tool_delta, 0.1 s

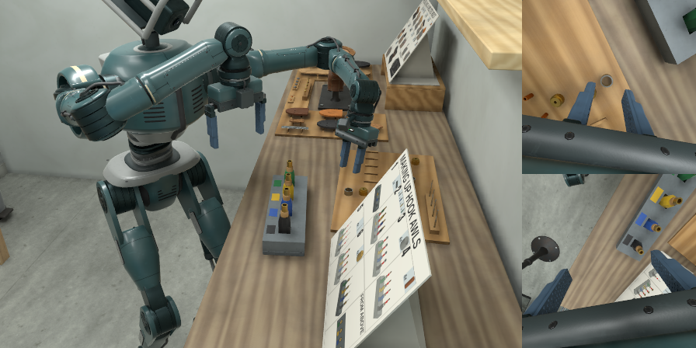R -60 451 994, 0 100 0, 80 0 59, 110. L 234 646 1203, -13 98 -11, -61 1 79, 38. Base. Camera 1565, -1 48 87, 100 2 0

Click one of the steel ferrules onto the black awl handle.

R500500500 L500499503499499501500 B500500500
